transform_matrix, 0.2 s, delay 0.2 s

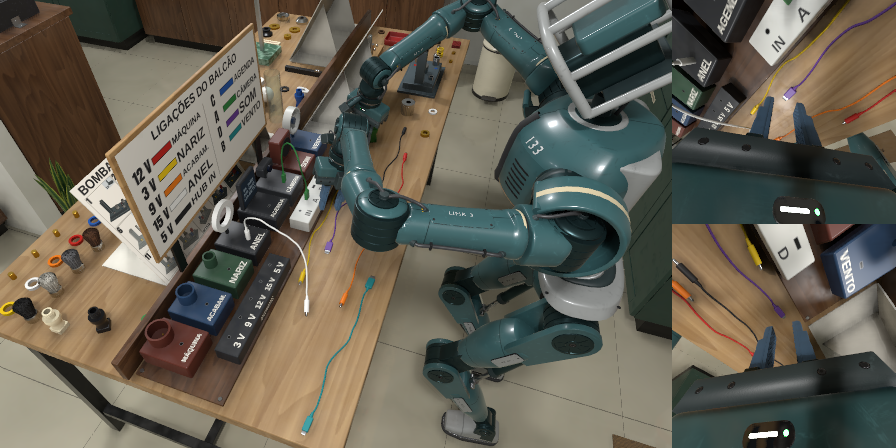R 526 -206 129, 17 -11 -98, 93 -31 19, 25. L 515 88 125, 18 19 -97, -83 -50 -25, 29. Base. Camera 247 817 886, 22 -64 -73, -94 -33 0
right matrix: 0.321 0.932 0.167 0.526 0.945 -0.305 -0.115 -0.206 -0.056 0.194 -0.979 0.129; gripper: 0.025
left matrix: 0.529 -0.830 0.180 0.515 -0.846 -0.499 0.186 0.088 -0.065 -0.251 -0.966 0.125; gripper: 0.029
base: 0.000 0.000 0.000

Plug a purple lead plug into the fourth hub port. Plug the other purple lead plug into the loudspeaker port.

right matrix: 0.162 0.983 0.086 0.530 0.950 -0.131 -0.284 -0.217 -0.268 0.128 -0.955 0.110
left matrix: 0.340 -0.938 0.063 0.512 -0.896 -0.304 0.323 0.106 -0.284 -0.167 -0.944 0.110
